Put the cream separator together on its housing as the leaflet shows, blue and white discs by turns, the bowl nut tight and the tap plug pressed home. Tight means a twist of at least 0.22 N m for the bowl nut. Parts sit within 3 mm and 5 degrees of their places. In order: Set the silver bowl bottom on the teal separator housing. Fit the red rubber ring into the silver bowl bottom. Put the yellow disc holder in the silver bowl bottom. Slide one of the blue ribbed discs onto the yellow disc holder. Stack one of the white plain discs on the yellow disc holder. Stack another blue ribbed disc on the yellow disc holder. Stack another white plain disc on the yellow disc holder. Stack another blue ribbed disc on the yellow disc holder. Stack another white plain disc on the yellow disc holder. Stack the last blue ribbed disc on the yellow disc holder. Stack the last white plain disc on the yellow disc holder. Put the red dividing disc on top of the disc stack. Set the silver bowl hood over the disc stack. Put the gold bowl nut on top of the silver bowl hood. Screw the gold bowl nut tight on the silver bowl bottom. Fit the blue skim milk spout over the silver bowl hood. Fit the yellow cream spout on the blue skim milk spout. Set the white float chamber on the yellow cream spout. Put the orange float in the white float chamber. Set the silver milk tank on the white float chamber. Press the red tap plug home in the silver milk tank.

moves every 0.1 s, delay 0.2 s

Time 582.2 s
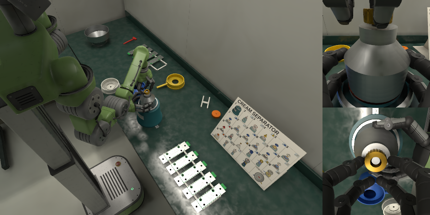C550 R474723468500600500416499445034t518475647i518525647m482506647r482490647e447683400 L476743464589510544544500410081t519548647i518451647m482451646r482548647e352705453

Rt500516494i500476491m500477487r500521488
Rt500501500i500498500m500497499r500503499
Rt500511497i500484495m500483491r500517492
Rt500521491i500470486m500470480r500530481
Rt500528487i500461479m500462471r500538473
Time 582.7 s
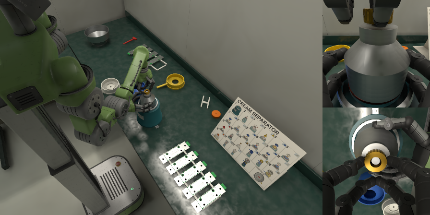C550 R474724468500600500416499445029t518477646i518522646m482504647r482493646e447683400 L476743464589510544544500410081t519548647i518451647m482451646r482548647e352705453

hold
hold
hold
hold
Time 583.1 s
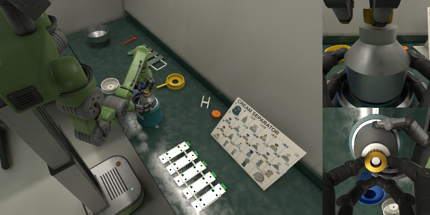C550 R474724468499600500417499445027t518479646i518521646m482504646r482495646e447683400 L476743464589510544544500410081t519548647i518451647m482451646r482548647e352705453

R500498498
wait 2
R500498498500504500500
R501498498500509500500
R502498499500514500500e501497500
R503498499500517499500
R503498499500519499500
